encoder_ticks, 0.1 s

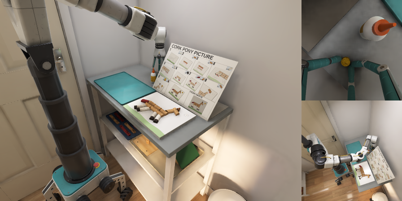R joints 62 12 -82 55 66 -76 -55, 676 -84 14, 0 0 -100, -15 99 0, 18, tips 0 -35 199, 5 2 201, -5 2 201. Torso joints 544. Base. Camera -180 -805 532, 61 57 -55, 68 -73 0
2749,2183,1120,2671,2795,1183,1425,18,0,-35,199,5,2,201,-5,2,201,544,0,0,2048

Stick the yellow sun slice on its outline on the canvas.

2745,2175,1118,2653,2793,1192,1418,0,0,-31,199,2,2,200,-2,1,200,544,0,0,2048
